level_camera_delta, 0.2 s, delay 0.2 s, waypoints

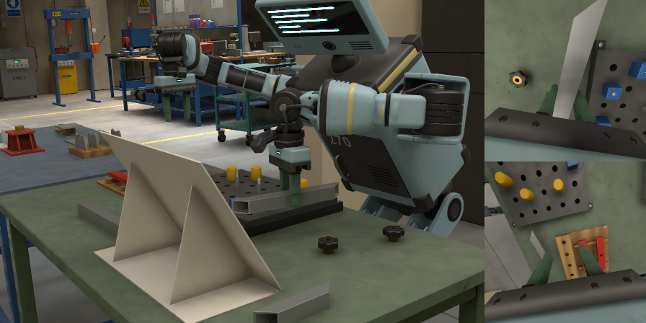R -201 245 1713, 0 100 0, -82 0 -57, 51. L 89 373 1252, 0 100 0, -39 0 92, 30. Base. Camera 465, -1 22 98, 100 5 0

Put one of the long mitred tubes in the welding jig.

R500501500500501500500 L499472512500500500470 B500500500
